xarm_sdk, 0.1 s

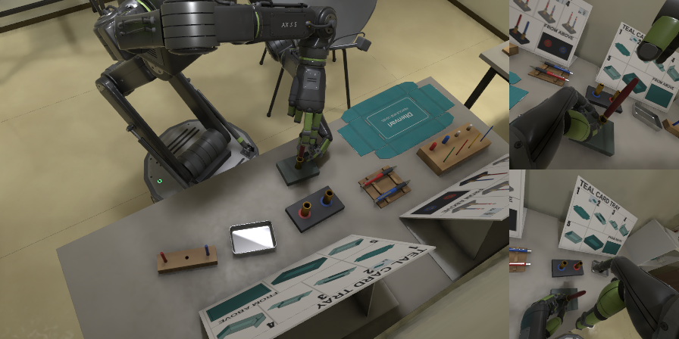R 484 -78 949, 0 0 -100, 50 -86 0, 96, tips 15 -12 123, 24 102 126, 6 106 125, -10 40 65, -21 40 59. L 485 -66 794, 0 -87 -50, -100 -1 0, 0, tips 14 -36 124, 16 -57 125, 6 -44 73, -10 -40 65, -22 -39 58. Base. Camera 714 -633 1640, -31 45 -84, 80 60 3
right.set_servo_cartesian([483.8, -78.4, 948.8, 179.9, 0.0, 30.2])
right.set_gripper_position(850)
right.move_thumb(14.8, -12.0, 122.9)
right.move_index(23.6, 101.7, 125.6)
right.move_middle(6.4, 105.9, 125.0)
right.move_ring(-9.8, 40.3, 65.3)
right.move_little(-21.0, 39.5, 59.3)
left.set_servo_cartesian([485.4, -65.5, 794.2, 179.6, -60.1, -89.4])
left.set_gripper_position(0)
left.move_thumb(13.8, -36.2, 123.5)
left.move_index(16.2, -57.0, 125.3)
left.move_middle(6.5, -43.8, 73.2)
left.move_ring(-9.7, -40.0, 64.8)
left.move_little(-21.6, -39.5, 58.3)
base.move(0.0, 0.0, 0.0)

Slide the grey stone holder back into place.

right.set_servo_cartesian([482.9, -78.7, 944.8, 179.9, 0.0, 30.2])
right.set_gripper_position(654)
right.move_thumb(14.8, 5.0, 124.9)
right.move_index(24.1, 92.6, 125.0)
right.move_middle(6.4, 92.9, 126.0)
right.move_ring(-9.8, 40.3, 66.1)
right.move_little(-20.7, 39.5, 59.4)
left.set_servo_cartesian([485.5, -65.8, 794.2, 180.2, -61.1, -89.9])
left.set_gripper_position(30)
left.move_thumb(14.8, -32.2, 124.5)
left.move_index(15.2, -61.0, 125.3)
left.move_middle(6.5, -43.7, 73.2)
left.move_ring(-9.7, -40.0, 65.8)
left.move_little(-20.6, -39.5, 59.3)
base.move(-0.1, 0.0, 0.0)
